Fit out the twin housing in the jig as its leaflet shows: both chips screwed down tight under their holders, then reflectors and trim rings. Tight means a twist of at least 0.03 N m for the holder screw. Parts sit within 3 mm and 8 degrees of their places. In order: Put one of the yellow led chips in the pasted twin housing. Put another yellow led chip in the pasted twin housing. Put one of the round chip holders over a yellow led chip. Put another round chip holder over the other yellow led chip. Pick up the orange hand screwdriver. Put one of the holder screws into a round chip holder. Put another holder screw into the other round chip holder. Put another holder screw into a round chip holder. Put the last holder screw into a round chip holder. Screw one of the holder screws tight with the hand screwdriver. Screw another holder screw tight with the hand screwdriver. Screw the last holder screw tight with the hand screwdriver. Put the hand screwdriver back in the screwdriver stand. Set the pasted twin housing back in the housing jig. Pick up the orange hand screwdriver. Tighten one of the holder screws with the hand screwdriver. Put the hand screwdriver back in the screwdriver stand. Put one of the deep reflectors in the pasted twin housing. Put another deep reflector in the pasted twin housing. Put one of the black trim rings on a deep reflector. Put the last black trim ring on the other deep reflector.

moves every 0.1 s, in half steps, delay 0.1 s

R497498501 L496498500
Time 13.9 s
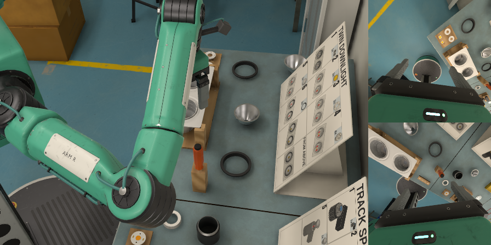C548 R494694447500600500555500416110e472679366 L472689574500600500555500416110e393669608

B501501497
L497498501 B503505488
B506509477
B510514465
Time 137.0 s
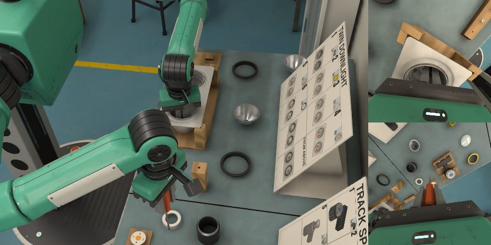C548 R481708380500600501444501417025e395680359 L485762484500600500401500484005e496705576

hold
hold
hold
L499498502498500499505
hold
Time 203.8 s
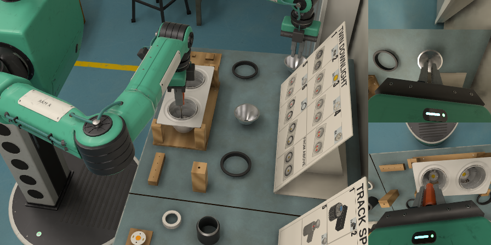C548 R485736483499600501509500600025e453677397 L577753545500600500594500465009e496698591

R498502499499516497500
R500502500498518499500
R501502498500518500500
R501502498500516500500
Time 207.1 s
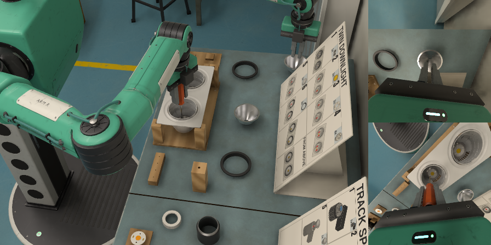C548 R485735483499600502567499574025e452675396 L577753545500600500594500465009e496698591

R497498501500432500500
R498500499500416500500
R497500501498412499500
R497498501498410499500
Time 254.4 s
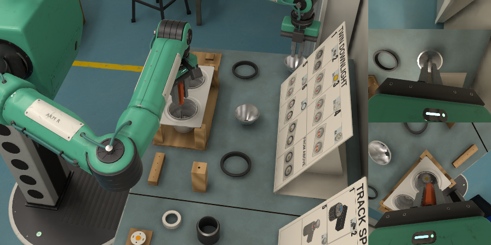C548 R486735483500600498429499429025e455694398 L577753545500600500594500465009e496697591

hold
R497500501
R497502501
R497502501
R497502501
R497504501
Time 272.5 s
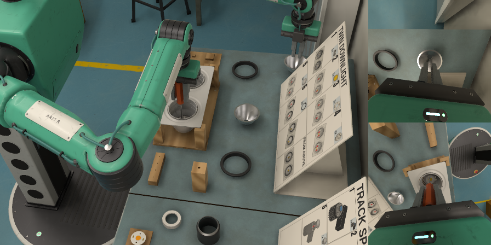C548 R486735483499600499402499519025e455692398 L578752545500600500594500465009e496698591

R500498500500414500500
R500498500500414500500
R498500499500412500500
R498498499500412500500
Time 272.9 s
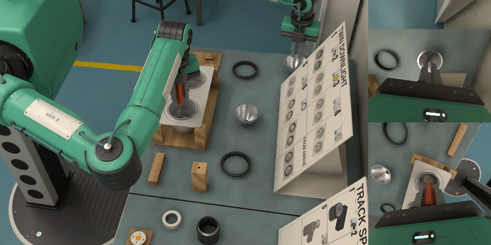C548 R485736484500600499410499457025e455692398 L577753545500600500594500465009e496698591

R498496499500432500500
R498496499500466500500
R498498499
hold
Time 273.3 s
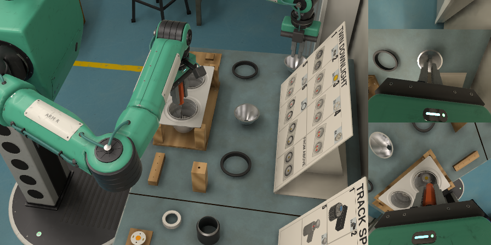C548 R486735483501600499440499420025e454693397 L577753545500600500594500465009e496698591

hold
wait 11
R500498500
hold
hold
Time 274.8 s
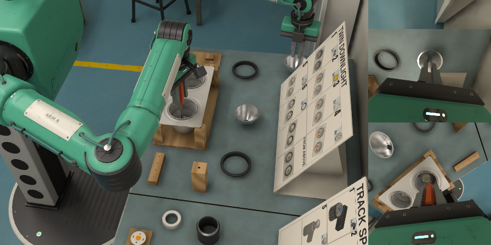C548 R486735483501600499440499420025e454693397 L577753545500600500594500465009e496698591

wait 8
R497502501
R497504501
R498504499
R498502499
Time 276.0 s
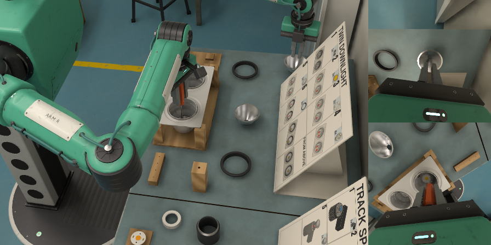C548 R486736483501600499440499420025e455693397 L577753545500600500594500465009e496698591

R498502499
R497504501
R497504501
R497504501
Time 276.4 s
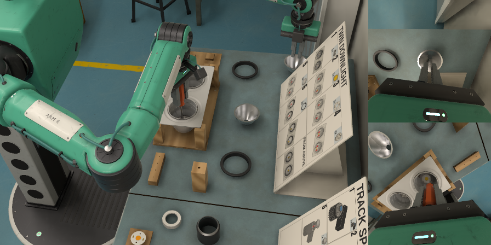C548 R486737483501600499440499420025e454693397 L577753545500600500594500465009e496698591

hold
R497504501500500500500
hold
R496504499
hold
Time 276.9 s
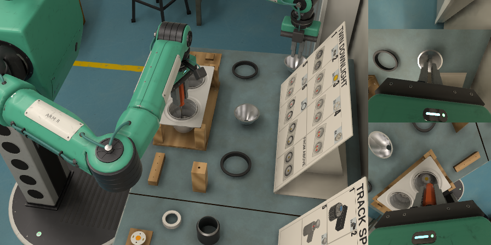C548 R486737483501600498440499420025e455693398 L577753545500600500594500465009e496698591

R498506499
hold
R496506499500512500500
R496506499500532500500
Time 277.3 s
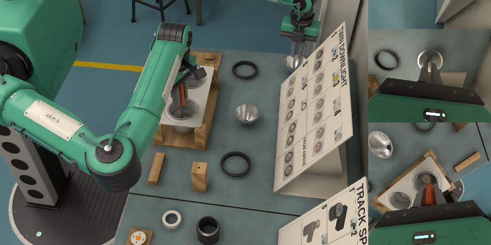C548 R486737483501600498439499421025e455693397 L577753545500600500594500465009e496698591

R496506499500548500500
R496506499500554500500
R497506501500556500500
R500506500499556502500
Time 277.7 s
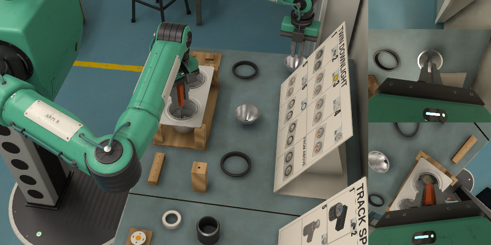C548 R486737483501600499416500446025e454694397 L577753545500600500594500465009e496698590

R497506501500554500500
R498506499500554500500
R498508499500556500500
R498506499500556500500
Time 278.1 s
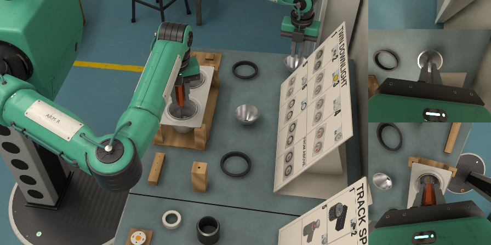C548 R486737483499600498402499483025e455694398 L577753545500600500594500465009e496698590

R496506499501556498500
R496506499501556498500
R498508499500556500500
R498508499500556500500
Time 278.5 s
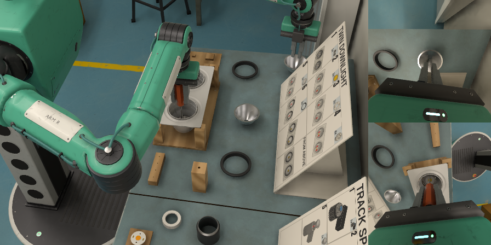C548 R485737483499600499403500523025e454694397 L577753545500600500594500465009e496698590

R498506499500556500500
R498506499500554500500
R498506499500554500500
R498506499500556500500
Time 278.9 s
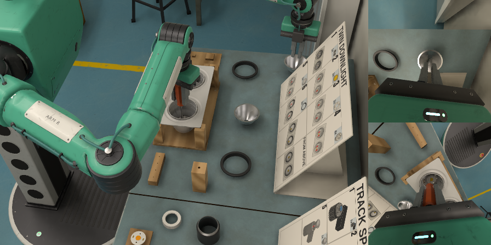C548 R485737483498600499419499559025e454695397 L577753545500600500594500465009e496698590

R498506499500556500500
R498506499500556500500
R497506501498556499500
R497506501498556499500
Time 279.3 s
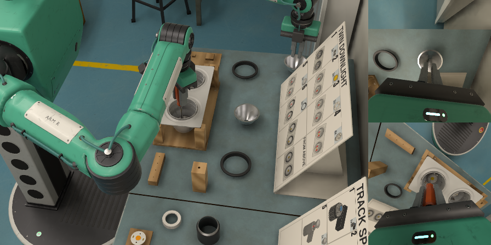C548 R485737483498600500449499586025e454695397 L577753545500600500594500465009e496698590

R498506499500554500500
R496506499501554498500
R496506499501556498500
R498506499500556500500
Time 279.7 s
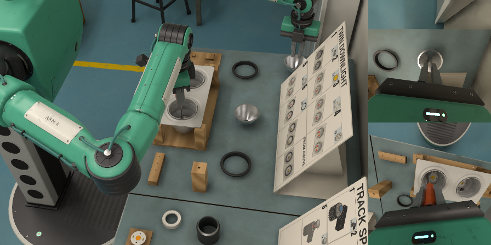C548 R485737483499600501486499599025e454696397 L577753545500600500594500465009e496698590

R500506500499554502500
R499506502497556501500
R497508501498556499500
R498506499500554500500
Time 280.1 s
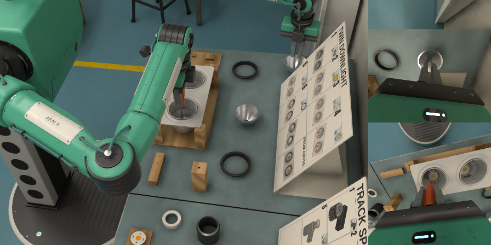C548 R485737484499600501526499596025e454696397 L577753545500600500594500465009e496698590

R498506499500556500500
R498506499500556500500
R498502499500542500500
R498496499
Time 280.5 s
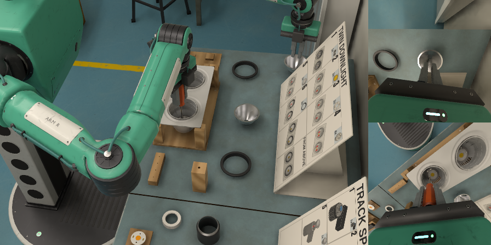C548 R485737484499600502561499579025e454696397 L577753545500600500594500465009e496698590

hold
R497496503498498499500
hold
R497498501500496500500
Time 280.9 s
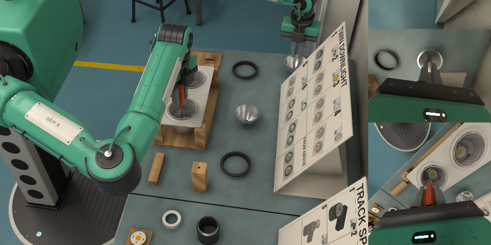C548 R485737484499600501564499577025e454696397 L577753545500600500594500465009e496698591

hold
R498498499500496500500
hold
R496498499501496498500
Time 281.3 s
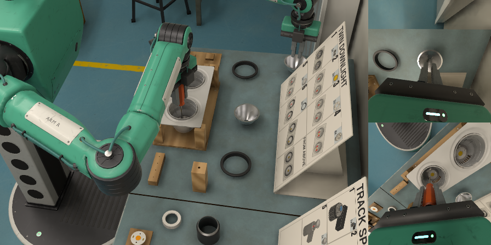C548 R485737484499600501562499579025e454696397 L577753545500600500594500465009e496698591

hold
R498498499500498500500
R497498501500498500500
R497496501500498500500
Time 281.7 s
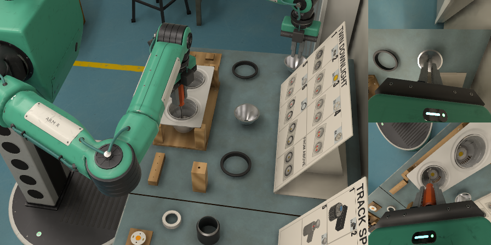C548 R485737484500600502560499580025e454696397 L577753545500600500594500465009e496698591

R497494501
R498492499
R498494499
hold
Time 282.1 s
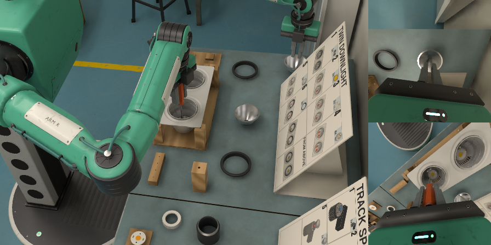C548 R485736484500600502560499580025e454696397 L577753545500600500594500465009e496698591

hold
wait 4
R498498499500480500500
R496498499500446500500
R496498499500422500500
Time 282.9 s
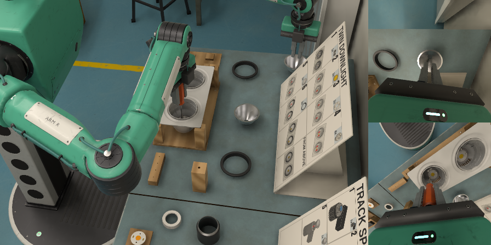C548 R485736483499600502551499586025e454696397 L577753545500600500594500465009e496698591

R498498499500414500500
R500498500500414500500
R500498500500414500500
R498498499500412500500
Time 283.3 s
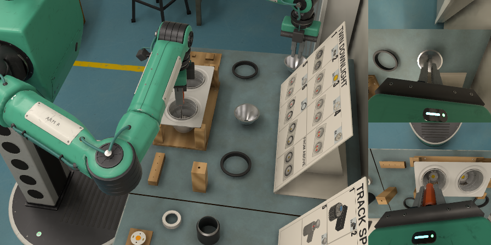C548 R485736483498600501491499600025e454696397 L577753545500600500594500465009e496698591

R498498499500414500500
R498498499500414500500
R498498499500412500500
R498498499500412500500
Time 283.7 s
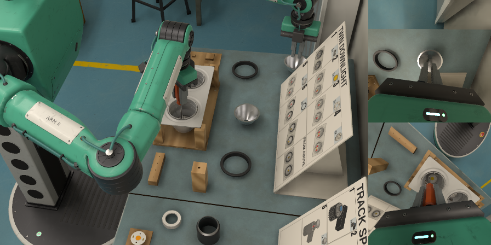C548 R485736483498600499434499575025e455696398 L577753545500600500594500465009e496698591

R500498500500412500500
R500498500500412500500
R498498499500412500500
R496498499501414498500
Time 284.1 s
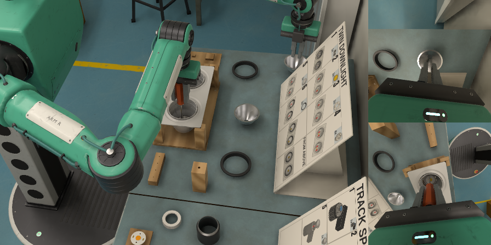C548 R486736483499600498402499520025e455696398 L577753545500600500594500465009e496698591

R496498499501414498500
R498498499500414500500
R497498501498412499500
R497498503498414499500e502494501
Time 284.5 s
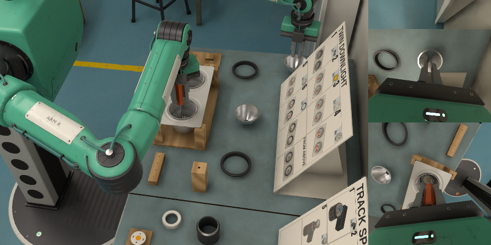C548 R485736483500600498410500457025e455696398 L577753545500600500594500465009e496698591

R497498501500412500500
R498498499500432500500
R498498499500466500500
hold
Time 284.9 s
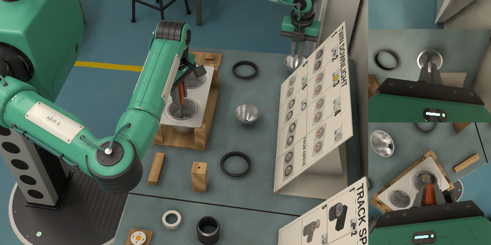C548 R485735483502600498445500417025e455695398 L578753545500600500594500465009e496698591

hold
R498498499500500500500
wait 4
R499498502
hold
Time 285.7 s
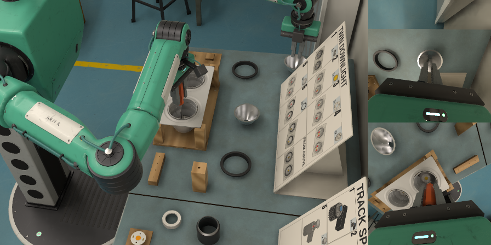C548 R485736483502600498446500416025e455695397 L577753545500600500594500465009e496698591

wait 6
R497500501
R497502501
R497504501
R498504499
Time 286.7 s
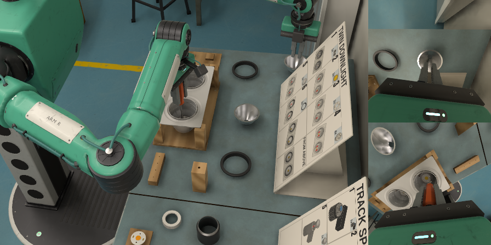C548 R486736483502600498445500416025e455695398 L577753545500600500594500465009e496698591

R498502499
R498502499
R497504501
R497504501
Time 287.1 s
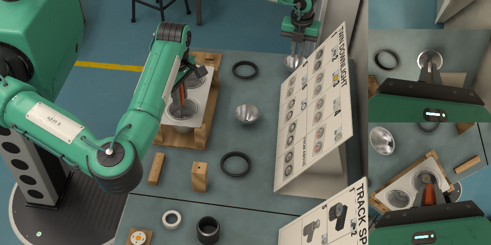C548 R486737483502600498446500416025e455696398 L577753545500600500594500465009e496698591

hold
R498504499
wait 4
R498506499
hold
R498506499500512500500
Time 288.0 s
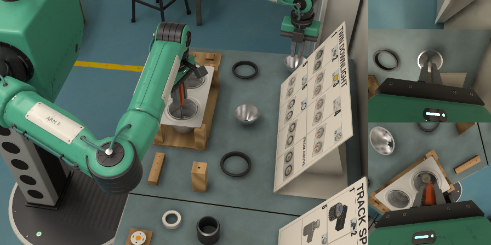C548 R486737483502600498446500416025e455696398 L577753545500600500594500465009e496698591

R498506499500532500500
R498506499500548500500
R498506499500554500500
R498506499500556500500
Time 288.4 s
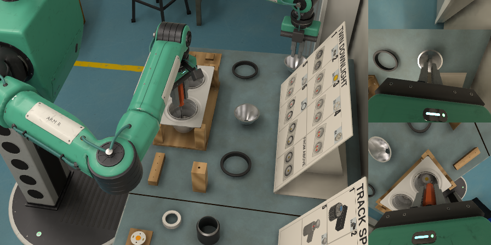C548 R486737483501600498430500429025e455696398 L577753545500600500594500465009e496698591

R498506499500556500500
R498506499500556500500
R498506499500556500500
R498506499500554500500
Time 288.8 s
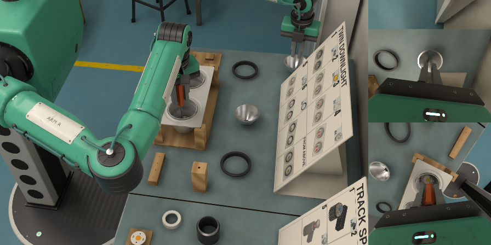C548 R486737483500600498407500462025e455697398 L577753545500600500594500465009e496698591

R498506499500554500500
R498506499500556500500
R498506499500556500500
R498506499500548500500
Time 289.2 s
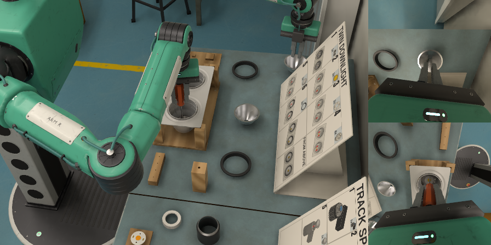C548 R486737483500600498400500501025e455697398 L577753545500600500594500465009e496698591

R498506499500534500500
R498506499500524500500
R498506499500520500500
R498506499500518500500
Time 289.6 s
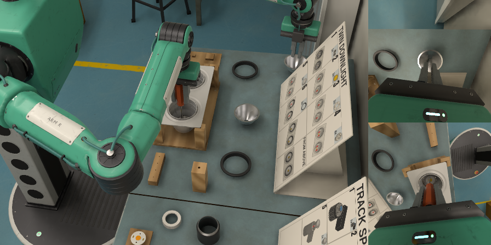C548 R486737483499600498404499527025e455697398 L577753545500600500594500465009e496698591

R498506499500518500500
R498506499500520500500
R498506499500520500500
R498506499500518500500
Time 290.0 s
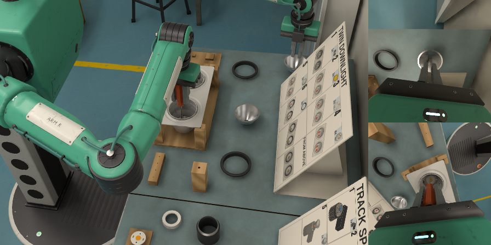C548 R486737483499600499408499540025e455697398 L577753545500600500594500465009e496698591

R498506499500518500500
R497506501500520500500
R497506501500520500500
R497506501500526500500
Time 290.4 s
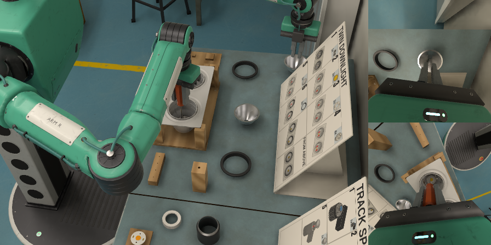C548 R486737483498600499414499552025e455698398 L577753545500600500594500465009e496698591

R497506501500540500500
R497506501500550500500
R497506501500556500500
R498506499502548501500
